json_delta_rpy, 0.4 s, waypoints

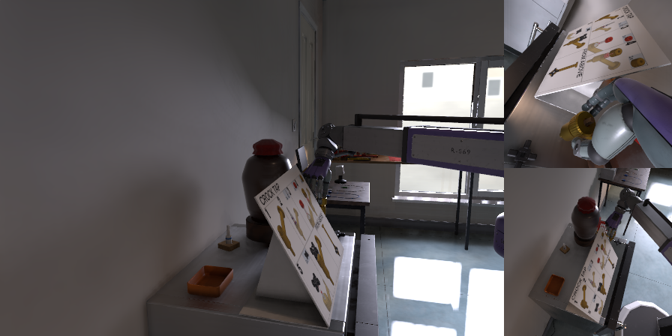R 491 -459 1021, 0 0 -100, 46 89 0, 43, tips 14 18 122, 24 76 123, 6 76 122, -8 29 72, -17 31 63. Base. Camera 594 729 1324, 10 -98 -16, -99 -10 -2

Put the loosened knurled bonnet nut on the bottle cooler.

{"arm": {"position": {"x": 1.0, "y": -1.0, "z": 0.0}, "rotation": {"roll": 0.0, "pitch": 0.1, "yaw": -29.7}, "thumb": {"thumb_x": 1.0, "thumb_y": 0.8, "thumb_z": 0.0}, "index": {"index_x": 0.0, "index_y": 0.7, "index_z": 0.0}, "middle": {"middle_x": 0.0, "middle_y": 0.5, "middle_z": 0.0}, "ring": {"ring_x": -0.3, "ring_y": 1.6, "ring_z": 4.9}, "little": {"little_x": -0.9, "little_y": 1.7, "little_z": 6.6}}, "base": {"forward": 0.3, "left": -0.2, "turn_left": 0.0}}
